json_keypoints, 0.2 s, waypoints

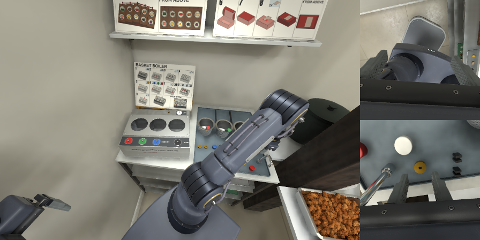R -68 -684 66, 0 0 -100, 50 -87 0, 39. L 250 156 382, 0 0 -100, 34 -94 0, 110. Base. Head -47 48. Camera 24 -59 765, 46 -49 -74, -73 -68 0
{"right": {"points": [-67.9, -683.9, 185.9, -83.2, -658.3, 65.9, -53.6, -709.9, 65.9]}, "left": {"points": [249.3, 155.9, 501.5, 271.7, 94.7, 381.6, 227.7, 217.0, 381.5]}, "base": [0.0, 0.0, 0.000], "head": [-0.819, 0.839]}

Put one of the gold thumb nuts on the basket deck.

{"right": {"points": [-66.8, -683.5, 161.8, -82.0, -657.8, 41.9, -52.4, -709.4, 41.8]}, "left": {"points": [249.3, 156.0, 501.6, 271.6, 94.7, 381.7, 227.6, 217.0, 381.4]}}
